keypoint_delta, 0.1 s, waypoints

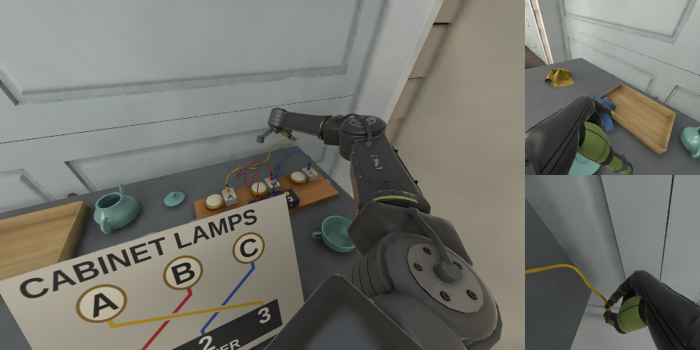R 136 412 756, 61 76 23, -26 -9 96, 1, tips 13 34 124, 16 56 126, 6 44 66, -10 42 59, -22 41 54. L -599 299 9, 14 72 68, 98 -2 -19, 64, tips 15 7 124, 15 -100 125, 6 -43 74, -10 -40 66, -21 -39 59. Base. Head -40 40. Camera 524, 0 64 76, 100 0 0

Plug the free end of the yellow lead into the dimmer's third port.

R506486482497501502500502494t502508498i501492497m500499500l501500499 L499500501497501499506500498t499500500i500499500m499499500r500500500l500500500 B500500500 E503500
